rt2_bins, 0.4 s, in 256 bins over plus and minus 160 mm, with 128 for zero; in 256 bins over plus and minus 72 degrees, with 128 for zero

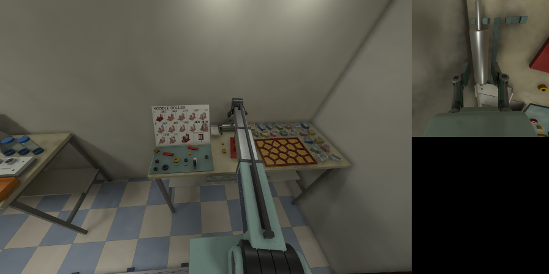R 947 -110 70, 26 0 -97, -97 -1 -26, 45. Base. Camera 37 165 791, 72 -5 -69, -6 -100 0

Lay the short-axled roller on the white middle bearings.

0 129 128 125 128 128 128 137 128 128 128
